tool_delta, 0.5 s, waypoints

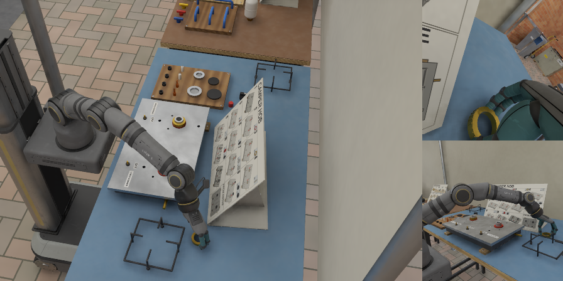R 1 1229 668, 0 100 -1, 42 -1 -91, 39, tips 13 12 105, 20 63 105, 5 64 105. Base. Camera 1229, 2 76 65, 100 -3 0

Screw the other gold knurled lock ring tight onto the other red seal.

R499498450500500497485t502526494i499488497m500487496
